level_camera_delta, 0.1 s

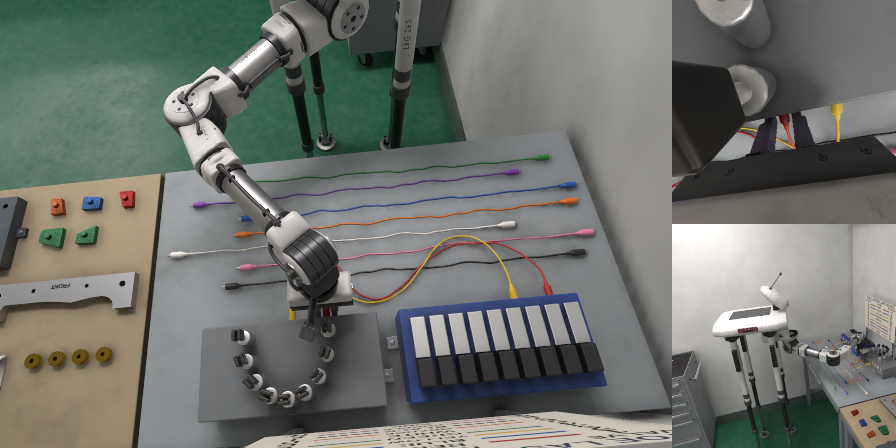R -68 771 141, 1 98 -17, -100 0 -9, 22. Base. Camera 824, -6 92 39, 100 6 0

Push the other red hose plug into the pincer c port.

R500495503500500500506
